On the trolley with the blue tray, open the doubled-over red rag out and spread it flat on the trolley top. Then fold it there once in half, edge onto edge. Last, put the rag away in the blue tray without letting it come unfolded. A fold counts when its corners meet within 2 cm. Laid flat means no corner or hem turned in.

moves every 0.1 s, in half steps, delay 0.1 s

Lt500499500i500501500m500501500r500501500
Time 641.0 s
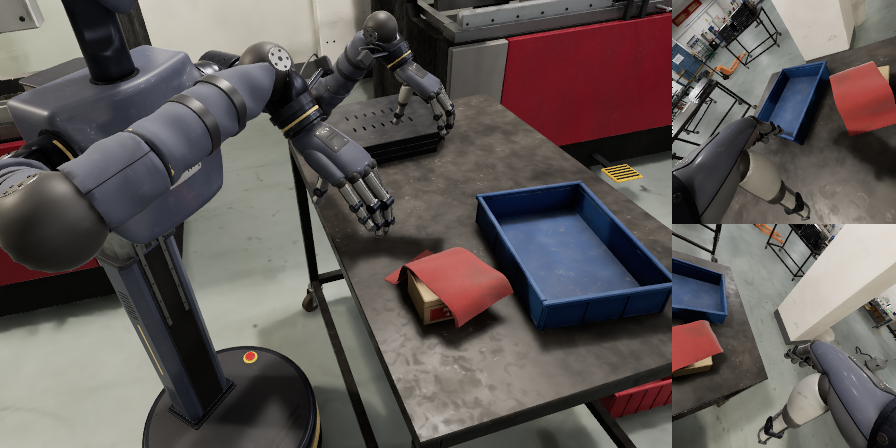C538 R499604393500600500584500446096t515488623i521606624m504606625r487607622l472604602e430564341 L539628500500600500416500554096t515512623i521394624m504394625r487393622l472396602e477635552

L497510486500490500500t500496501i500505501m500505500r500505500l500503502
L492524465500476500500i500506501
L491534451500468500500t500492501i500507501m500505500r500505500l500503502
L490536449500466500500m500505500r500505500l500504502
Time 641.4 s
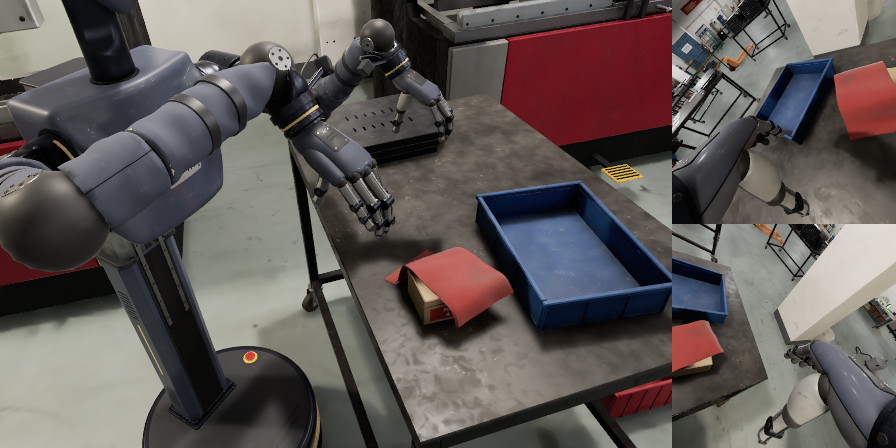C538 R499604393500600500584500446096t515488623i521606624m504606625r487607622l472604602e430564341 L538632494500600500409500541092t515507624i521401625m504399625r487398622l472399604e477636551

L490536449501466498500t500498500i500501500m500501500r500505500l500504502
L490534449501464498500t500493501i500504500m500503500
L490534449498464499500t500499500i500499500m500501500e530486488
L490536449498466499500t500493501i500502500m500502500e537470493
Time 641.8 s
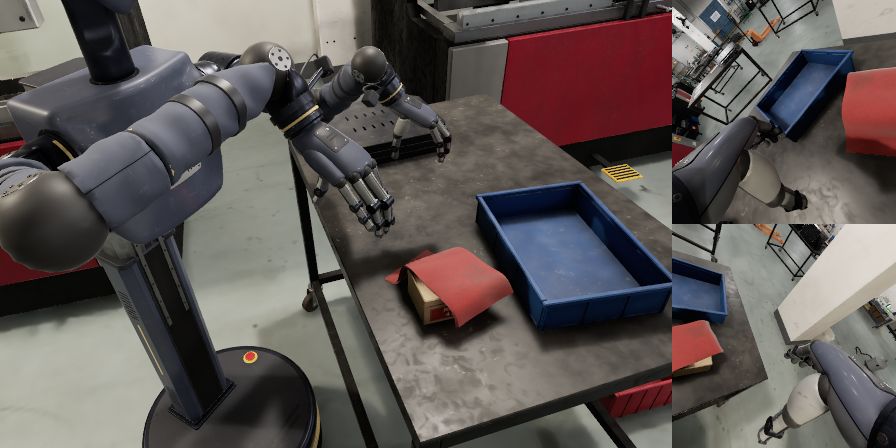C538 R499604393500600500584500446096t515488623i521606624m504606625r487607622l472604602e430564341 L535640483500600500401500515082t515500625i521405626m504402625r488403622l472402606e482634549

L490538449500466500500t500503499i500499500e544470485
L490536449500464500500m500501500e547494462
L490536449498464499500t500504499e544512446
L488538448499466502500e541518438
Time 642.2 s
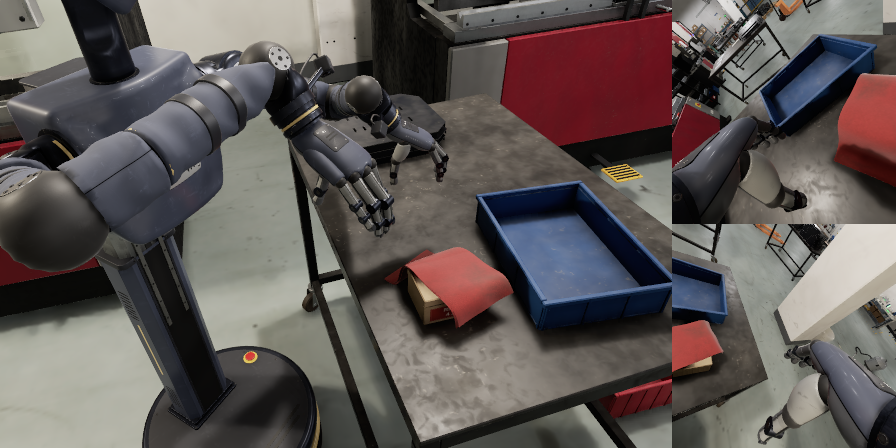C538 R499604393500600500584500446096t515488623i521606624m504606625r487607622l472604602e430564341 L533648472501600500401501489084t515503624i521404626m504403625r488403622l472403606e491632542

L489536451499468502500e541504443
L490530453500470500500e552468460
L491530456500472500500e562434466
L492532460500472500500e559430463
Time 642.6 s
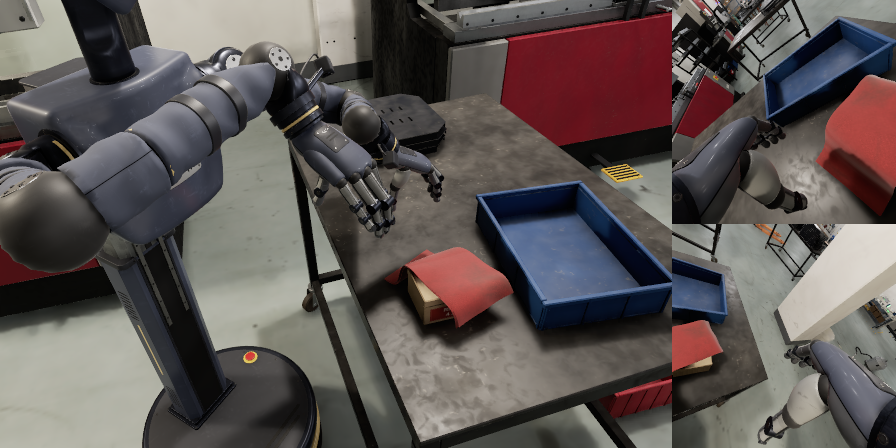C538 R499604393500600500584500446096t515488623i521606624m504606625r487607622l472604602e430564341 L531655462501600500406501466084t515503624i521404626m504403625r488403622l472403606e502626532

L493534463500470500500e553436452
L495542462500470500500e543458444
L498552461500470500500e531486437
L501560468499474502500e520498448
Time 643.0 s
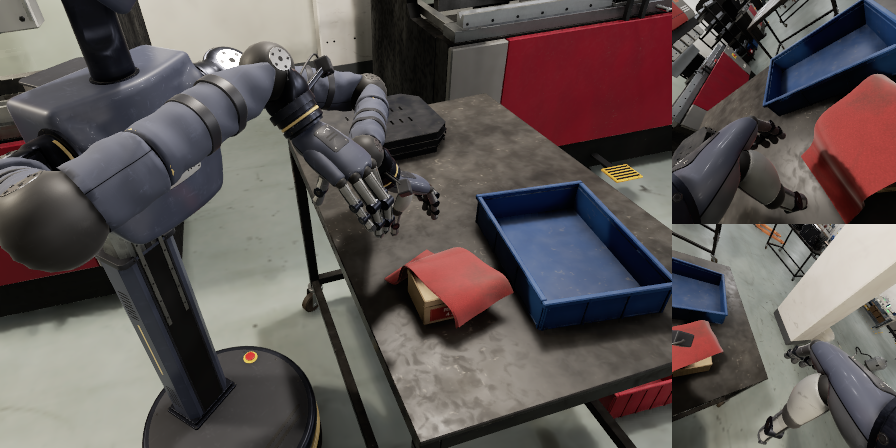C538 R499604393500600500584500446096t515488623i521606624m504606625r487607622l472604602e430564341 L530664454501600501416502446084t515503624i521404626m504403625r488403622l472403606e512617520

L506562479499480502500e510506463
L508556486500486500500e503514475
L508550490498490499500e498520478
L505530493498492499500
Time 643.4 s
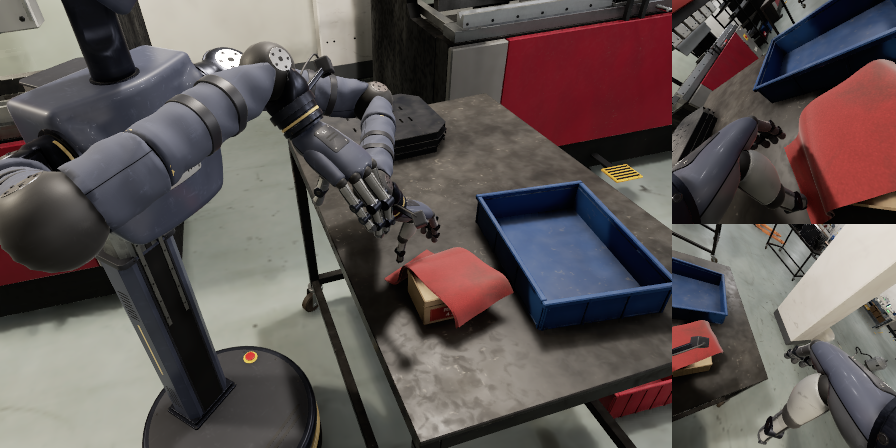C538 R499604393500600500584500446096t515488623i521606624m504606625r487607622l472604602e430564341 L532677450501600501423501436084t515503624i521404626m504403625r488403622l472403606e513620513

L501512496
L500500500500500500500
hold
hold
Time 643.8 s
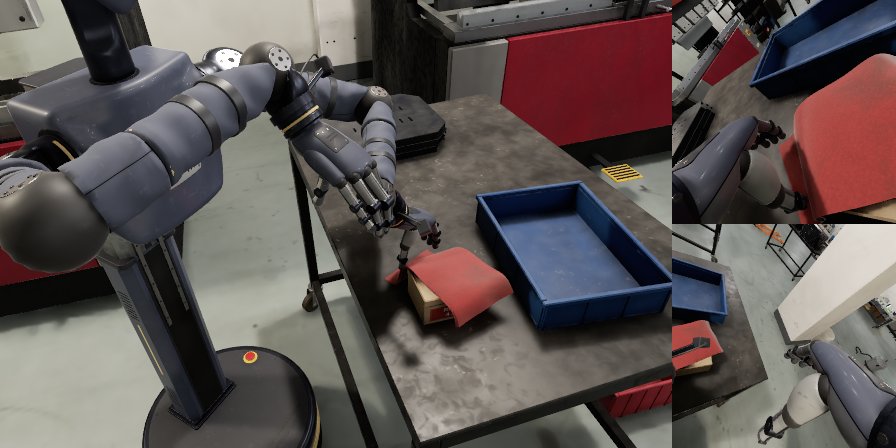C538 R499604393500600500584500446096t515488623i521606624m504606625r487607622l472604602e430564341 L532678450501600500424501435084t515503624i521404626m504403625r488403622l472403606e513621512

hold
L500516500
L497532501
L497536501
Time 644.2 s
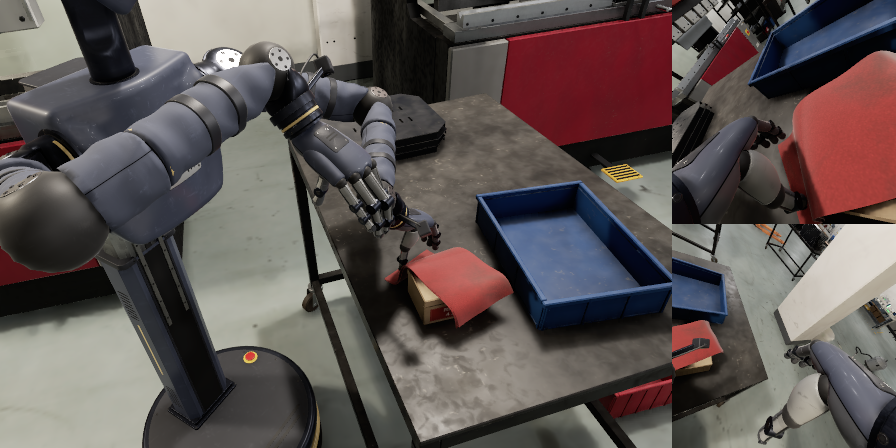C538 R499604393500600500584500446096t515488623i521606624m504606625r487607622l472604602e430564341 L532682450500600501424501435084t515503624i521404626m504403625r488403622l472403606e512622512

L498528499
L498516499
hold
hold
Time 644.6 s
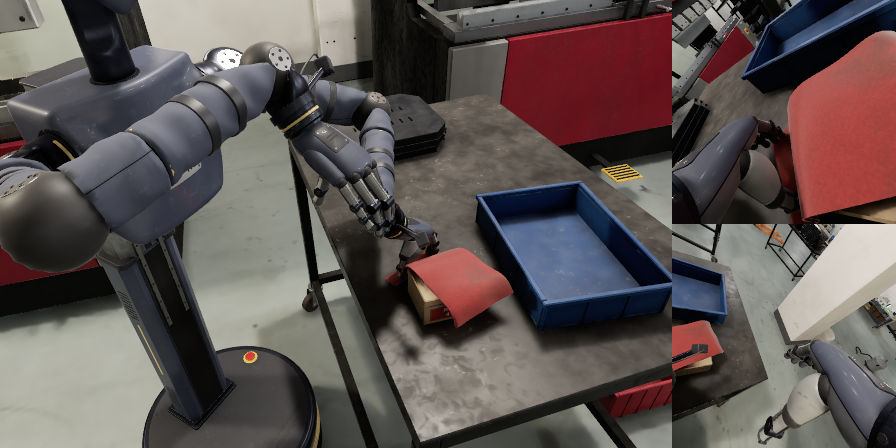C538 R499604393500600500584500446096t515488623i521606624m504606625r487607622l472604602e430564341 L532686450501600500424501435084t515503624i521404626m504403625r488403622l472403606e511624512

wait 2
L500502500
L499508502
L499510502
L500510500
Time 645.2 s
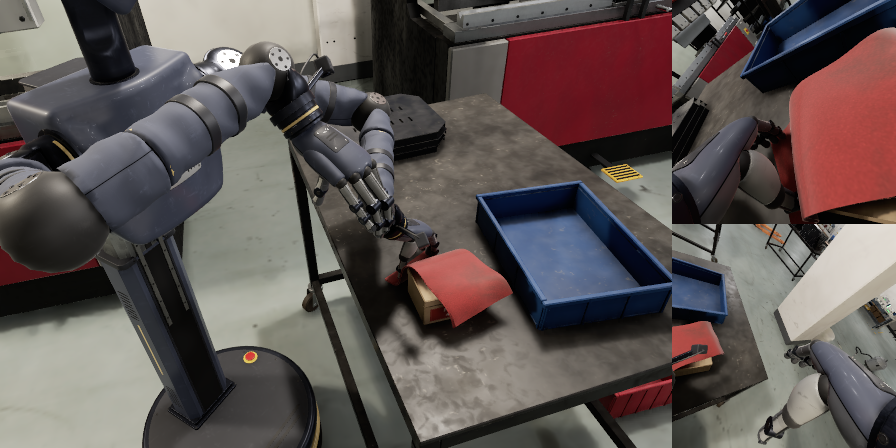C538 R499604393500600500584500446096t515488623i521606624m504606625r487607622l472604602e430564341 L532687450501600500424501435084t515503624i521404626m504403625r488403622l472403606e511624512

L500508500
hold
L500508500502500501500t500499501
hold
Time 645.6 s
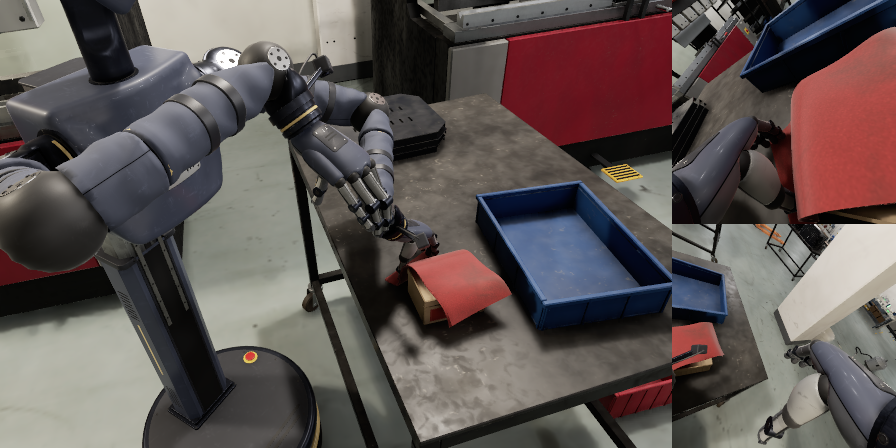C538 R499604393500600500584500446096t515488623i521606624m504606625r487607622l472604602e430564341 L532687450501600501424501435085t515503624i521404626m504403625r488403622l472403606e511624512

hold
hold
hold
L497508501m500501500r500504500l501502501
L493508508501504498500t501494501i500502500m500502500r500506500l501505502
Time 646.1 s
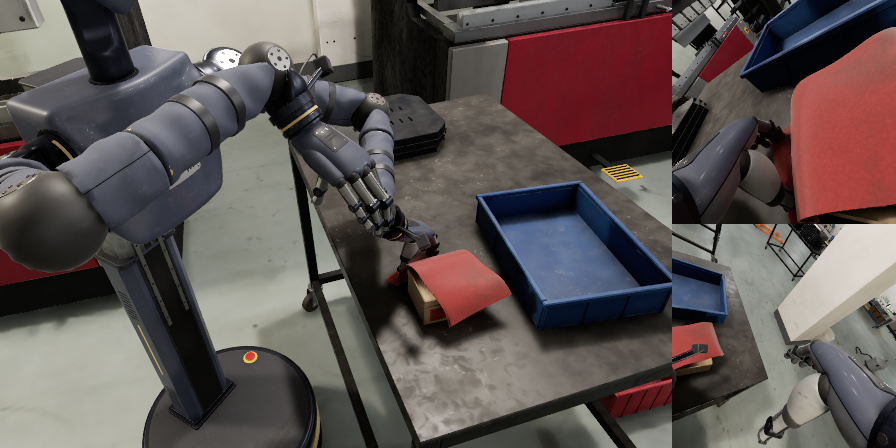C538 R499604393500600500584500446096t515488623i521606624m504606625r487607622l472604602e430564341 L532687450500600500424501435084t515503625i521404626m504403625r488404622l472403606e511624512

L484508520501506498500t501491501i500504500m500503500
L475508531503508499500t499492501
L469508542504508500500t498495500m500502500r500501500
L467508547502510501500t498498500m500502500r500502500l500502501
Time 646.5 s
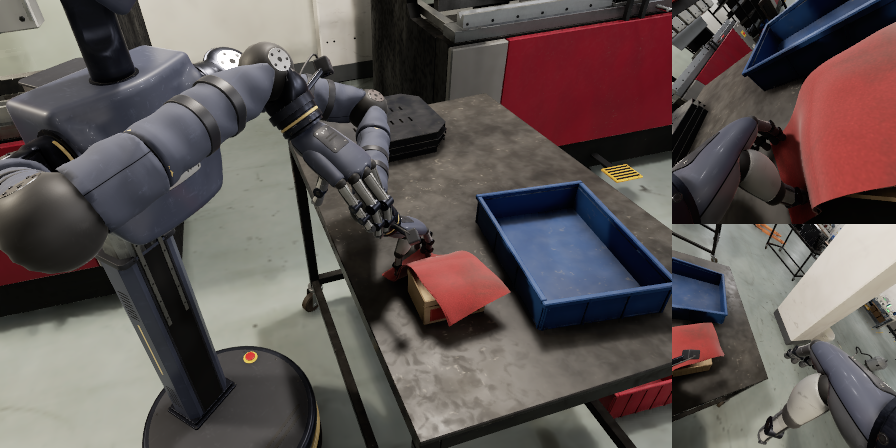C538 R499604392500600500584500446096t515488623i521606624m504606625r487607622l472604602e430564341 L528687455501600500421501439075t517497625i521408626m504406625r488409622l473407608e510624518

L464508548502512501500t498500499
L465508551503512499500r500503500l500502501
L467508552503512499500t498501500l500502501
L474508556503512499500t498500500i500501500m500502500r500502500l500502501
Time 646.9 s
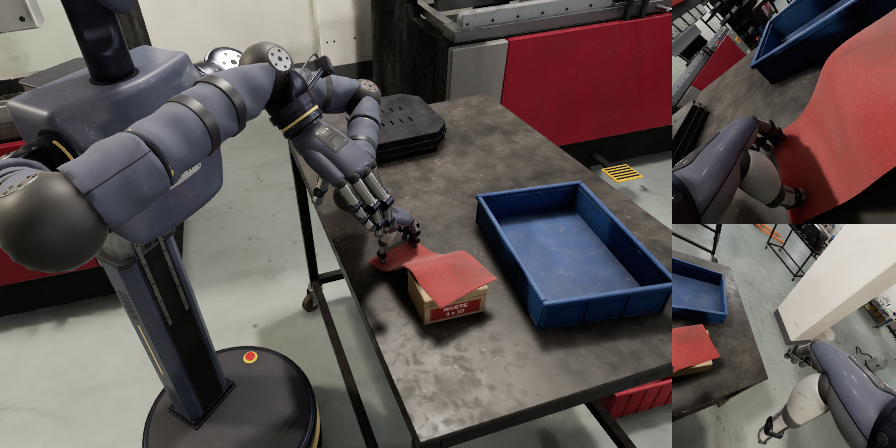C538 R499604393500600500584500446096t515488623i521606624m504606625r487607622l472604602e430564341 L521687465501600500416501446076t517498625i521408626m504407625r488412622l473410609e506621529

L480508559502512501500r500502500
L486508559502516501500
L492506555503522499500
L497506552503528499500
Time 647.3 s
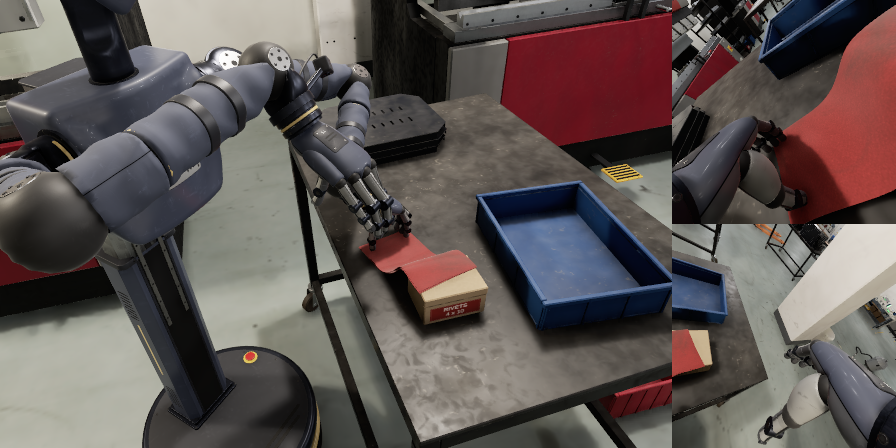C538 R499604393500600500584500446096t515488623i521606624m504606625r487607622l472604602e430564341 L518687476501600500410501456076t517500624i521409626m504409625r488414622l473412610e501614542

L501506552502530501500
L506506556502530501500
L508506557503530499500
L513506556501530498500
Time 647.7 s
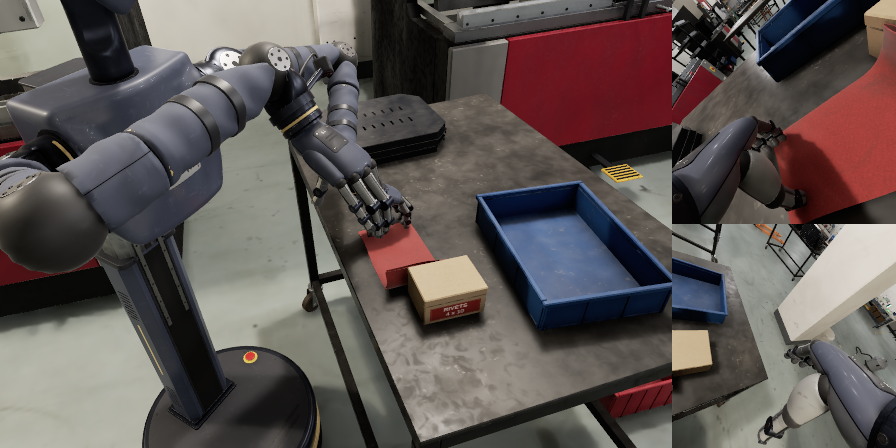C538 R499604393500600500584500446096t515488623i521606624m504606625r487607622l472604602e430564341 L519687487501600500403501477076t516500624i521409626m504409625r488414622l473412610e493604554

L515506557500530500500
L516506560503530499500
L518506560501530498500
L515506555500528500500
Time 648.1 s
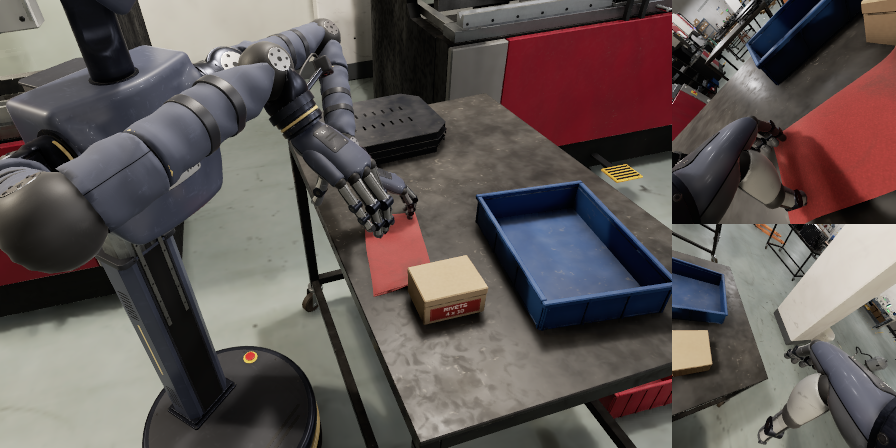C538 R499604392500600500584500446096t515488623i521606624m504606625r487607622l472604602e430564341 L523687498501600500400501499076t516500624i521409626m504409625r488414622l473412610e483592563

L514506548501524498500
L512506541501520498500
L511506538501518498500
L507506526500514500500
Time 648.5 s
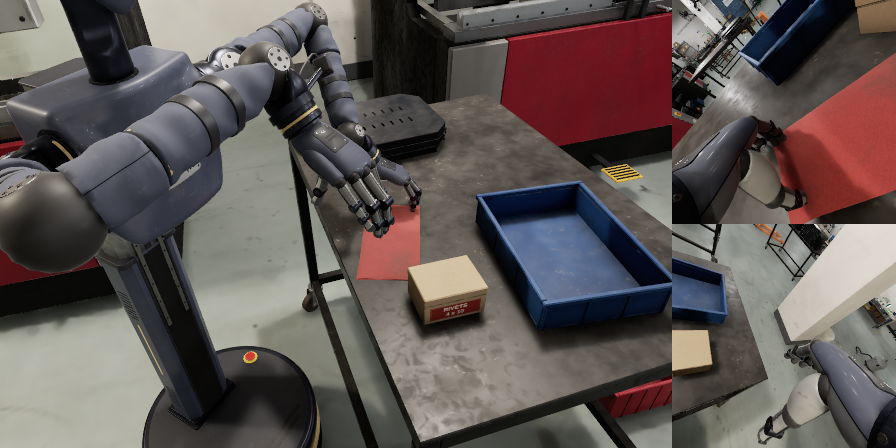C538 R499604392500600500584500446096t515488623i521606624m504606625r487607622l472604602e430564341 L525687507501600500401501514076t516500624i521409626m504409625r488414622l473412610e477585566

L503506514
hold
hold
hold
L501484503t499500500i500499500m500499501r500499500
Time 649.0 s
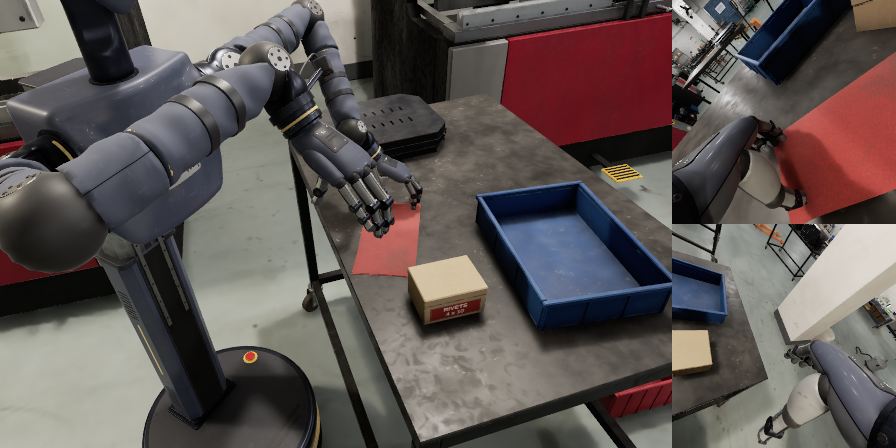C538 R499604392500600500584500446096t515488623i521606624m504606625r487607622l472604602e430564341 L526687508501600499401501517075t516500624i521409626m504409625r488414622l473412610e476584567

L501460503t499504500i500494500m500494501r500493501l499493497
L502438494t499510499i500489499m500488500r500487501l500491496
L501426485501502498500t500512499i500488499m500486500r500485500l499485493
L505432470501512498500i500492499r500489499
